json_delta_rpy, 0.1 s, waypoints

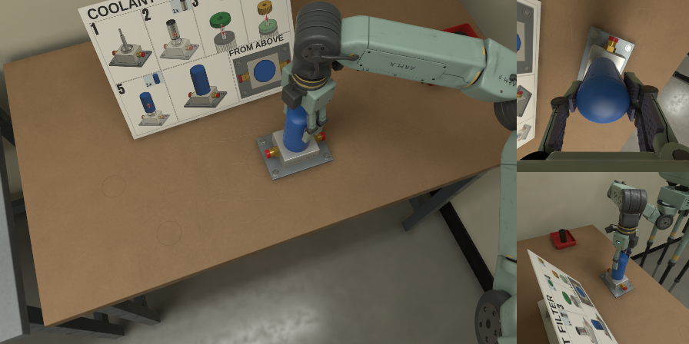R 670 272 142, 0 0 -100, -86 -50 0, 58. Base. Camera 260 433 883, 38 -7 -92, -16 -99 1

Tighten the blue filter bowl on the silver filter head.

{"arm": {"position": {"x": 0.0, "y": 0.1, "z": 0.7}, "rotation": {"roll": 0.0, "pitch": 0.0, "yaw": -11.0}, "grip": 0.60}, "base": {"forward": -0.6, "left": 0.4, "turn_left": 0.0}}
